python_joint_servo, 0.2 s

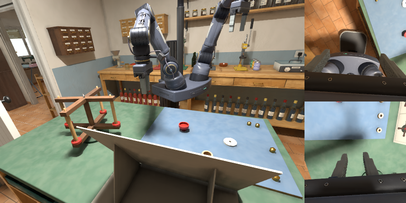R joints -51 -9 -96 96 -23 69 106, 255 -545 243, 2 1 -100, 55 -84 0, 33. L joints -46 27 2 60 -15 108 45, 378 -8 469, 0 0 -100, 0 -100 0, 110. Torso joints 593. Base. Camera 766 -880 459, -74 53 -42, 61 79 -7
right.servo_j([-0.895, -0.152, -1.682, 1.668, -0.401, 1.211, 1.849])
right.gripper.move(0.033)
left.servo_j([-0.798, 0.468, 0.037, 1.039, -0.263, 1.890, 0.783])
left.gripper.move(0.110)
torso.move(0.593)
base.move(0.000, 0.000, 0.000)

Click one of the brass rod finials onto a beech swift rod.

right.servo_j([-0.819, -0.103, -1.568, 1.757, -0.278, 1.121, 1.933])
left.servo_j([-0.798, 0.469, 0.038, 1.039, -0.263, 1.889, 0.784])
